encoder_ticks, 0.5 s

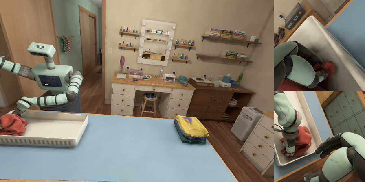R joints 134 76 -78 109 146 -104 71, 445 -153 1142, -22 -10 -97, 87 43 -24, 44, tips 12 11 104, 18 68 106, 3 68 105. L joints 86 32 -71 90 103 -60 0, 490 -82 816, 0 0 -100, -4 100 0, 2, tips 13 -36 102, 16 -50 104, 3 -50 104. Torso joints 160. Base. Camera 1320 692 1514, -91 12 -41, 8 99 11
3568,2917,1159,3283,3709,863,2859,44,12,11,104,18,68,106,3,68,105,3030,2409,1237,3072,3225,1362,2050,2,13,-36,102,16,-50,104,3,-50,104,160,0,0,2048

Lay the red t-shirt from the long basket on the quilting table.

3569,2918,1159,3284,3709,863,2860,44,12,11,104,18,68,105,3,67,105,3057,2423,1247,3087,3252,1340,2070,0,16,-51,95,17,-36,99,3,-45,102,160,0,0,2048
